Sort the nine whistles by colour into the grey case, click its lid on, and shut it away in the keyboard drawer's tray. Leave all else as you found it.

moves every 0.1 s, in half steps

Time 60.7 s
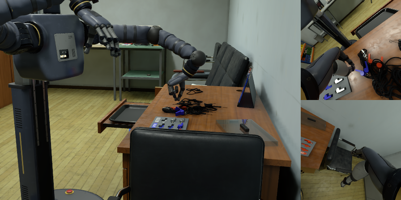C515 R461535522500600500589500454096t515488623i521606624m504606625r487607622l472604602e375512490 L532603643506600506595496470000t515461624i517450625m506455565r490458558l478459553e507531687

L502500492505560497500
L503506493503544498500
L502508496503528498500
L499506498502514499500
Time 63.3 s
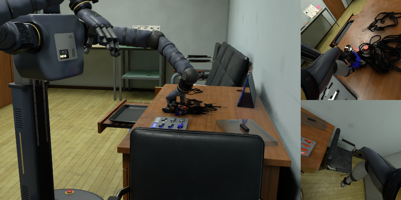C515 R461535522500600500589500454096t515488623i521606624m504606625r487607622l472604602e375512490 L535619642510599509565501424000t515463624i516440625m507456574r490460566l479461560e508537675

Lt500496500i500504500
Lt500496500i500504500
L498498501t500498499i500501499
L498486501499498498500t501494498i501505498m500501498r500499498l500500498
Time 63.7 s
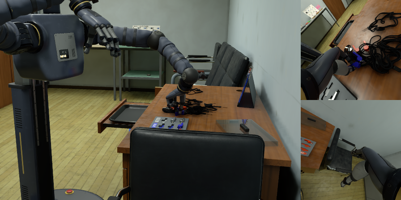C515 R461535522500600500589500454096t515488623i521606624m504606625r487607622l472604602e375512490 L534618642510599509565500424000t515461625i516441625m507456574r490460566l479461560e508537675

L497470499497494499500t501493497i501506498m500500497r500500497l500500497
L493452497497486499500m500500497r500500497
L491444496494478499500i501506498m500500497r500500497l501500497
L492450498493476497500m500500497r500500497
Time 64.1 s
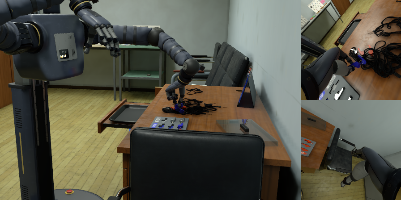C515 R461535522500600500589500454096t515488623i521606624m504606625r487607622l472604602e375512490 L533608641510599507574497432000t515461624i516442625m507456570r490460562l479461556e508533680

L493462500496480498500m500500497r500500497l501499498
L496480500497488499500
Lm500500497r500499498l500499498e501492502
hold
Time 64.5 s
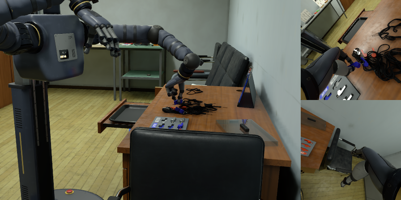C515 R461536522500600500589500454096t515488623i521606624m504606625r487607622l472604602e375512490 L533605641511599506579495438000t515461624i516442625m507456567r490460560l479460553e508531683

hold
Lm500500498r500499498l500499499
hold
hold
L499500494499486498500
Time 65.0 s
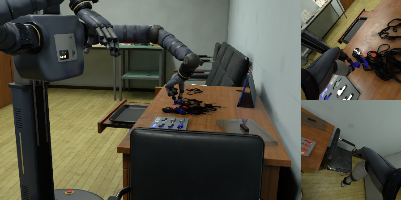C515 R461535522500600500589500454096t515488623i521606624m504606625r487607622l472604602e375512490 L532605641510599506578495438000t515461624i516442625m507456565r490459558l479459552e508531683

L497500488498472497500
L496500482495456496500
L495498477492442495500
L495498473491432494500e495502522
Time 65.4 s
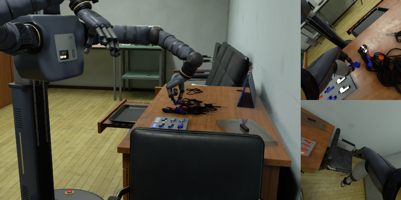C515 R461535522500600500589500454096t515488623i521606624m504606625r487607622l472604602e375512490 L532604637512599506595490471000t515461624i516442625m507456565r490459558l479459552e507532684

L494498468489426493500e495500527
L494500468489424493500e492500536
L491500468489424493500
L491500468489422493500
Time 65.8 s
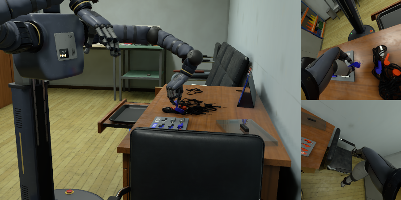C515 R461535522500600500589500454096t515488623i521606624m504606625r487607622l472604602e375511490 L530604630514599506595485528000t515461624i516442625m507456565r490459558l479459552e506533690

L491500468486422492500
L494500468486424492500e484500553
L494500468486424492500e483492548
L493498467486424492500e483492544
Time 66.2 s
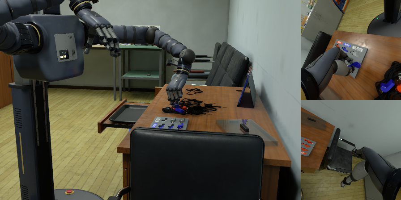C515 R461535522500600500589500454096t515488623i521606624m504606625r487607622l472604602e375512490 L529605623516599506564486576000t515461624i516442625m507456565r490459558l479459552e503533701

L491498468486424492500e481490545
L491500470486426492500e485486536
L494500471486430492500
L495498473486434492500
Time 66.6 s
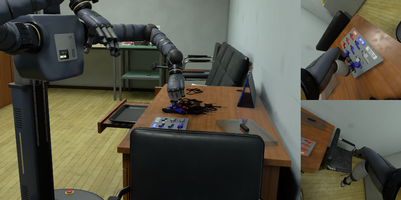C515 R461535522500600500589500454096t515488623i521606624m504606625r487607622l472604602e375512490 L528604617518598505521491597000t515461624i516442625m507456565r490459558l479459552e500530707

Re500498500 L493500474487438494500e495504510
L493500474487442494500e494534509
L493502474485438495500e493560504
L496502474485434495500e497560495
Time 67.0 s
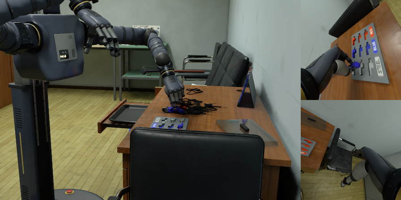C515 R461535522500600500589500454096t515488623i521606624m504606625r487607622l472604602e375512490 L527605611519598504470502595000t515461624i516442625m507456565r490459558l479459552e499536709

L496498472484428493500
L494498468484424493500
L492498465483424492500
L492500465483424492500
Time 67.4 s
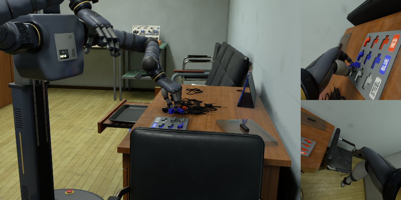C515 R461535522500600500589500454096t515488623i521606624m504606625r487607622l472604602e375512490 L526604604521598503426514565000t515461624i516442625m507456565r490459558l479459552e501547701

L491504468484426493500e515548415
L491510468485430495500e511544408
L493528469488446496500e503546418
L494544471493462497500e495544432
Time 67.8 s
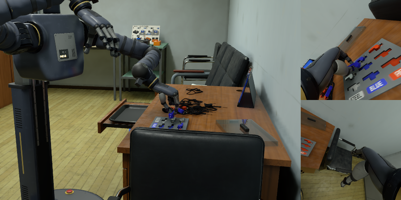C515 R461536522500600500589500454096t515488623i521606624m504606625r487607622l472604602e375512490 L524608597523597502406522525000t515461624i516442625m507456565r490459558l479459552e503557684

L495546477498480497500e494534452
L495538484499492498500
L496524493
L499508498
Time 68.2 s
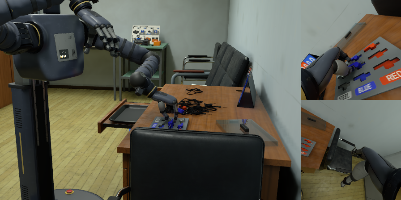C515 R461535522500600500589500454096t515488623i521606624m504606625r487607622l472604602e375512490 L523615594524597503404523518000t515461624i516442625m507456565r490459558l479459552e501563677

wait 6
L500500500
L500504500
L500506500
L497504499
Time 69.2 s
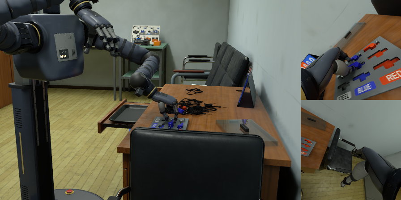C515 R461535522500600500589500454096t515488623i521606624m504606625r487607622l472604602e375512490 L523616594524597503404523518000t515461624i516442625m507456565r490459558l479459552e501563677

L496502500
L498502501498500504500
L501504502495500508500
L507504503494500513500
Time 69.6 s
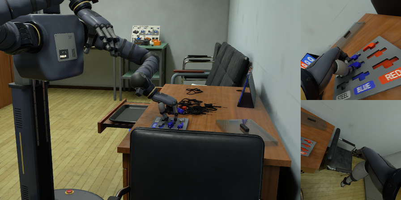C515 R461535522500600500589500454096t515488623i521606624m504606625r487607622l472604602e375512490 L523616594521598501404521518000t515461624i516442625m507456565r490459558l479459552e501563678

L508506505491498520500
L507506503491498520500
L503504501493500516500
L501502502
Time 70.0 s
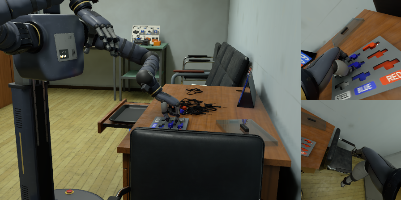C515 R461535522500600500589500454096t515488623i521606624m504606625r487607622l472604602e375512490 L524617595508600496402509517000t515460624i516442625m507456565r490459558l479459552e501563681

hold
L500502500
hold
hold
Lt500498499i500503499
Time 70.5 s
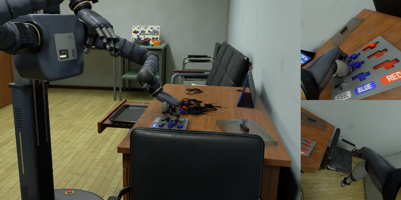C515 R461535522500600500589500454096t515488623i521606624m504606625r487607622l472604602e375512490 L524617595508600496402508517000t515460624i516442625m507456565r490459558l479459552e501563682

Lt500501500i500501500
Lt500502500i500499500
Lt500503500i500497500
Lt500504500i500497499
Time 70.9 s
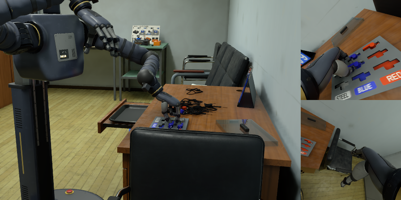C515 R461535522500600500589500454096t515488623i521606624m504606625r487607622l472604602e375512490 L524618595508600496402508517000t515461623i516439625m507456565r490459558l479459552e501563682

Li500497500
Lt500504501i500499500
Lt500504501i500501500
L500490500t500504501
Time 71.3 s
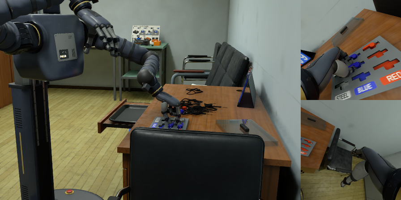C515 R461535522500600500589500454096t515488623i521606624m504606625r487607622l472604602e375512490 L524617595507600496402508517001t515463623i516438625m507456565r490459558l479459552e501563682

L500472500t500505501
L503454505498498501500t500504501m500500502r500500502l500501502e509476506
L504442514498494504500i500499500l500500503e510468512
L512450535498486508500m500501507r500501506l500501503
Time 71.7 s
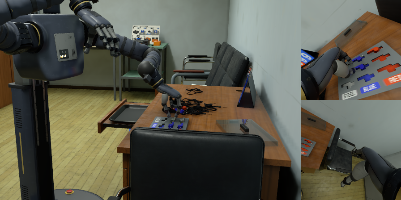C515 R461535522500600500589500454096t515488623i521606624m504606625r487607622l472604602e375512490 L524607597506600495401507513006t515468624i516438625m507456566r490459560l478459554e502558683

L521470556498478515500t500501500i499499501l500500503
L529484581498470523500m499499504r500501504
L532490600496464528500m499500502l500500502
L535494612498460530500m500500502r500500502e485474573
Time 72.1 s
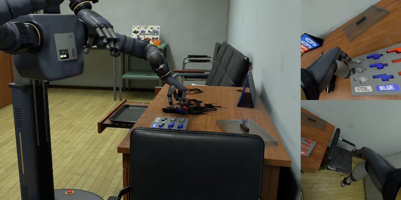C515 R461535522500600500589500454096t515488623i521606624m504606625r487607622l472604602e375512490 L530604615490599492401489490007t515469624i515437626m506457572r491460565l478460557e500555695

L537496616500458531500m500500502l500500501
L540496612503458531500l501501502
L539496610506458532500m500500501
L536498603507462531500l500501501
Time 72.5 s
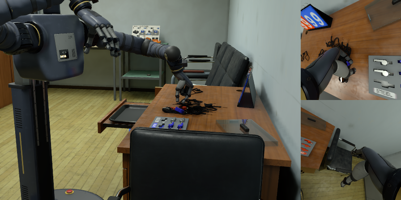C515 R461535522500600500589500454096t515488623i521606624m504606625r487607622l472604602e375512490 L538603639470595488414468460007t515469624i515437626m506457574r491460566l479461559e497550708

L530500592508468528500
L522500573508474521500
L517498553507480515500
L511498533505488508500
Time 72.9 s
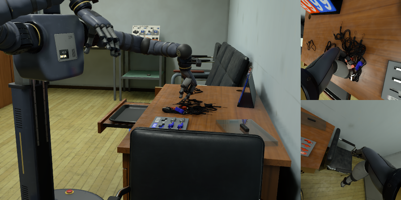C515 R461535522500600500589500454096t515488623i521606624m504606625r487607622l472604602e375512490 L542603653459590486428459444007t515469624i515437626m506457574r491460566l478461559e495548711

hold
hold
hold
hold
hold
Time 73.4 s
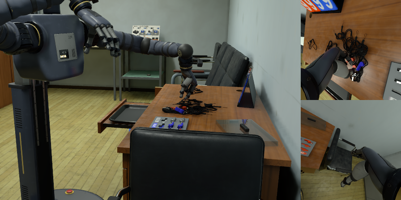C515 R461535522500600500589500454096t515488623i521606624m504606625r487607622l472604602e375512490 L542603654459590486429459443007t515469624i515437626m506457574r491460566l478461559e495548711

L501516494500498500500t500506500i500495499e503500493
L503534489501496502500e506504487
L502548485501494502500i500495500e508516479
L501554483501494502500
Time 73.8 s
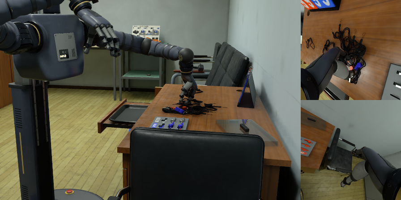C515 R461535522500600500589500454096t515488623i521606624m504606625r487607622l472604602e375512490 L542609652458590486431458441015t515474624i515433625m506457574r491460566l478461559e496549709

L497548488
L491536494
L489522497
L493514500
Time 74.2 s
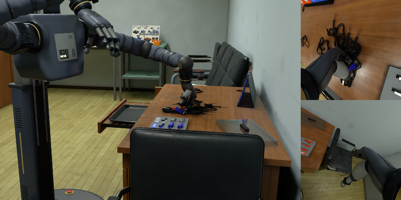C515 R461535522500600500589500454096t515488623i521606624m504606625r487607622l472604602e375512490 L541617650458590486432458440015t515475624i515432625m506457574r491460566l478461559e496553707

L497508499
hold
L497506499
hold
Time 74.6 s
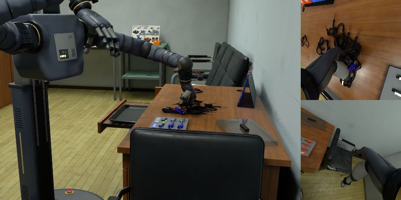C515 R461535522500600500589500454096t515488623i521606624m504606625r487607622l472604602e375512490 L541618650459590486431459440014t515475624i515434625m506457574r491460566l478461559e496553707

Li499497501
Lt500497500i499500501
Lt500495500i500503500
Lt500495500i500504500
